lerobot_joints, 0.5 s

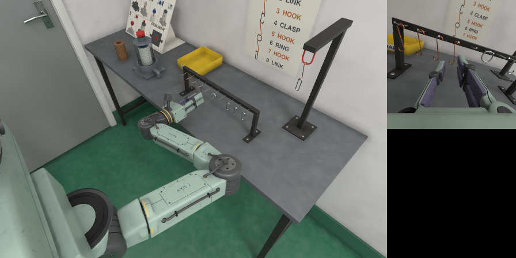R joints 13 81 -102 116 -12 -102 -99, 768 320 87, 100 5 0, 5 -96 28, 26. Torso joints 562. Base. Camera 316 -281 738, 38 54 -75, 78 -62 -5
{"j1.pos": 12.9, "j2.pos": 81.2, "j3.pos": -101.9, "j4.pos": 115.7, "j5.pos": -11.9, "j6.pos": -101.7, "j7.pos": -99.3, "grip.pos": 22, "t1.pos": 561.7, "forward.pos": 0.0, "left.pos": 0.0, "turn_left.pos": 0.0}

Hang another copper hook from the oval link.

{"j1.pos": 13.4, "j2.pos": 81.4, "j3.pos": -101.6, "j4.pos": 113.3, "j5.pos": -11.6, "j6.pos": -98.6, "j7.pos": -98.9, "grip.pos": 22, "t1.pos": 561.7, "forward.pos": 0.2, "left.pos": 0.1, "turn_left.pos": 0.0}
